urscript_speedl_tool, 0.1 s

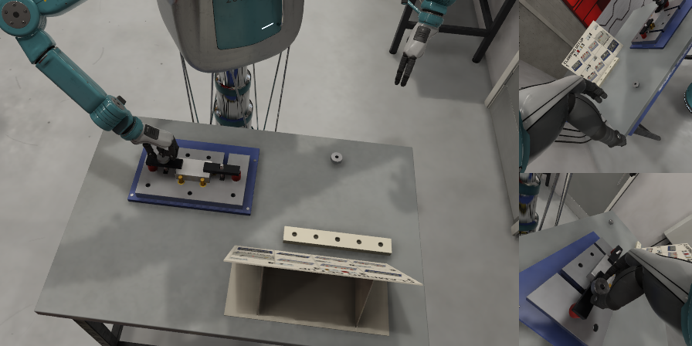R -232 1070 744, 0 100 0, 100 0 -4, 24, tips 16 20 125, 14 73 126, 7 45 70. L 448 921 956, 1 100 0, 41 0 91, 83, tips 15 2 125, 21 -95 126, 4 -96 125. Base. Camera 1180, 3 84 54, 100 -4 0

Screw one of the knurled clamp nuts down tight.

speedl(in_tool([0.000, 0.000, 0.000, 0.00, 0.00, 0.00]), a=5) # right
rq_move(202) # right
set_thumb([-0.077, 0.036, 0.000]) # right
set_index([0.069, -0.031, 0.000]) # right
set_middle([0.000, 0.000, 0.000]) # right
speedl(in_tool([0.000, 0.000, 0.000, 0.00, 0.00, 0.00]), a=5) # left
rq_move(36) # left
set_thumb([0.000, 0.000, 0.000]) # left
set_index([0.000, 0.000, 0.000]) # left
set_middle([0.000, 0.000, 0.000]) # left
set_base([0.000, 0.000, 0.00])
